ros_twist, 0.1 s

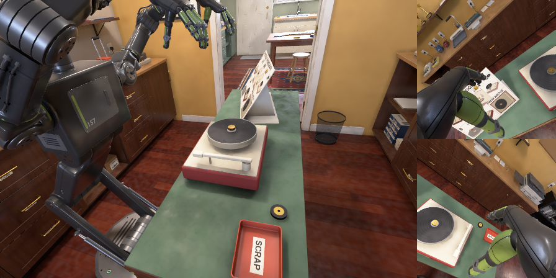R 420 80 1288, 0 0 -100, 100 0 0, 96, tips 15 -12 123, 21 106 124, 4 106 125, -13 107 122, -28 104 102. L 404 431 1267, 0 0 -100, -100 0 0, 96, tips 15 12 123, 21 -106 124, 4 -106 125, -13 -107 122, -28 -104 102. Base. Camera 691 -486 1377, -32 77 -55, 94 32 -9

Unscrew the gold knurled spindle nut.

right_twist: {linear: {x: -0.005, y: 0.007, z: 0.001}, angular: {x: 0.00, y: 0.00, z: 0.00}}
right_gripper: {position: 0.096}
right_thumb: {thumb_x: 0.000, thumb_y: 0.000, thumb_z: 0.000}
right_index: {index_x: 0.000, index_y: 0.000, index_z: 0.000}
right_middle: {middle_x: 0.000, middle_y: 0.000, middle_z: 0.000}
right_ring: {ring_x: 0.000, ring_y: 0.000, ring_z: 0.000}
right_little: {little_x: 0.000, little_y: 0.000, little_z: 0.000}
left_twist: {linear: {x: -0.021, y: 0.046, z: -0.035}, angular: {x: 0.00, y: 0.00, z: 0.00}}
left_gripper: {position: 0.096}
left_thumb: {thumb_x: 0.000, thumb_y: 0.000, thumb_z: 0.000}
left_index: {index_x: 0.000, index_y: 0.000, index_z: 0.000}
left_middle: {middle_x: 0.000, middle_y: 0.000, middle_z: 0.000}
left_ring: {ring_x: 0.000, ring_y: 0.000, ring_z: 0.000}
left_little: {little_x: 0.000, little_y: 0.000, little_z: 0.000}
cmd_vel: {linear: {x: 0.000, y: 0.000}, angular: {z: 0.00}}
